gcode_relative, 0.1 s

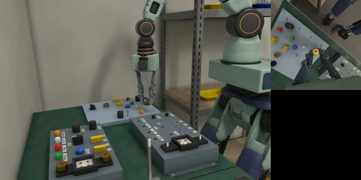R 390 -109 57, 0 0 -100, -80 60 0, 24. Base. Camera 713 704 348, -31 -91 -28, -94 33 -3

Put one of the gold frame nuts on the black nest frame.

G91 G1 X3.2 Y15.2 Z10.0 A0.0 B-0.4 C5.6 S0.0
